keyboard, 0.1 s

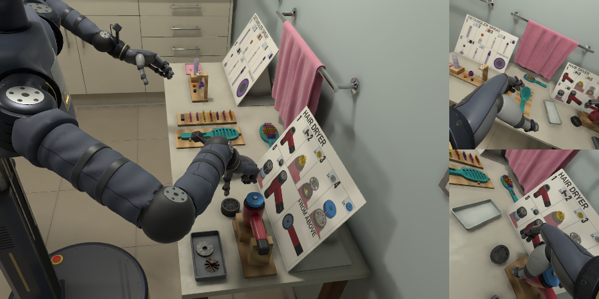R 86 779 792, 0 100 0, 72 0 69, 70, tips 15 4 124, 24 89 126, 6 89 126, -10 40 66, -21 39 59. L -191 657 1186, 56 54 -63, -75 0 -67, 88, tips 15 5 124, 21 -98 126, 4 -98 125, -13 -99 122, -28 -99 105. Base. Camera 909, 4 63 77, 100 -6 0

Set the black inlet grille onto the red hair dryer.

R> a3 f17 w4 x1
